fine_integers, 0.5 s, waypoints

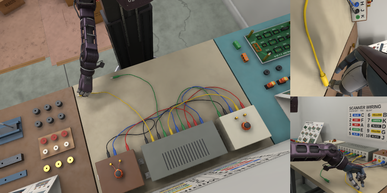R 203 -379 36, -10 -61 -79, 99 -16 0, 8, tips 12 25 104, 13 53 105, 5 37 62, -9 34 56, -18 33 50. Base. Camera 696 -214 965, -34 11 -93, 42 91 -5
20290,-37868,3615,19994,17075,-6871,769,1236,2474,10415,1293,5338,10533,514,3668,6229,-868,3374,5567,-1777,3305,4986,0,0,0

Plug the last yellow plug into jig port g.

19598,-38005,1467,20311,16816,-6933,728,1223,2401,10417,1247,5386,10540,561,3600,6233,-869,3374,5578,-1728,3284,4902,-3,3,-1
